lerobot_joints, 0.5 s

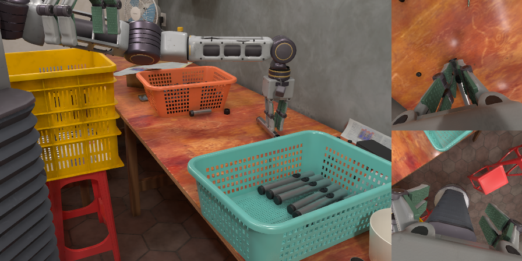R joints 95 15 -64 101 100 -115 89, 428 41 1102, 0 0 -100, 0 -100 0, 112. L joints 64 44 -42 35 56 -91 -77, 669 629 770, -1 0 -100, -86 -51 1, 14. Torso joints 239. Camera 812 -491 1199, -31 87 -38, 94 34 0
{"right_j1.pos": 95.1, "right_j2.pos": 14.9, "right_j3.pos": -64.4, "right_j4.pos": 100.5, "right_j5.pos": 100.5, "right_j6.pos": -115.3, "right_j7.pos": 89.0, "right_grip.pos": 100, "left_j1.pos": 64.4, "left_j2.pos": 43.8, "left_j3.pos": -42.1, "left_j4.pos": 34.6, "left_j5.pos": 55.7, "left_j6.pos": -90.9, "left_j7.pos": -76.6, "left_grip.pos": 12, "t1.pos": 239.1}

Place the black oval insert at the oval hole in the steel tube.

{"right_j1.pos": 95.1, "right_j2.pos": 14.9, "right_j3.pos": -64.4, "right_j4.pos": 100.5, "right_j5.pos": 100.5, "right_j6.pos": -115.3, "right_j7.pos": 89.0, "right_grip.pos": 100, "left_j1.pos": 63.9, "left_j2.pos": 44.0, "left_j3.pos": -42.1, "left_j4.pos": 33.3, "left_j5.pos": 55.5, "left_j6.pos": -89.3, "left_j7.pos": -78.3, "left_grip.pos": 8, "t1.pos": 239.1}
